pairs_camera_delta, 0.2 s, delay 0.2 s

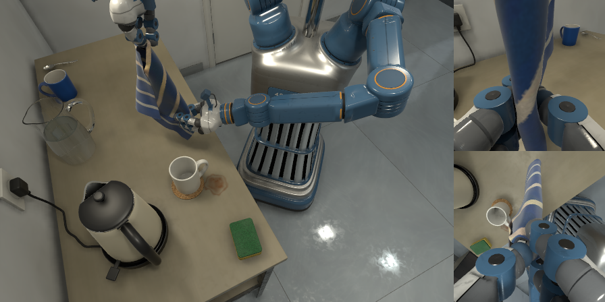R -183 -245 615, 4 56 83, 27 -81 53, 0, tips 0 -3 115, 21 5 118, -20 7 119. L -123 -95 820, -96 7 26, 9 -83 55, 0, tips 0 8 117, 16 -7 119, -17 -8 119. Camera 1584, -4 -56 -83

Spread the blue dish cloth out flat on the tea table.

R: position x=+0 y=+0 z=+0 thumb thumb_x=+0 thumb_y=+5 thumb_z=-3 index index_x=-6 index_y=-3 index_z=-1 middle middle_x=+5 middle_y=-5 middle_z=-2 | L: thumb thumb_x=+0 thumb_y=-16 thumb_z=-11 index index_x=-1 index_y=+11 index_z=-6 middle middle_x=+2 middle_y=+10 middle_z=-6
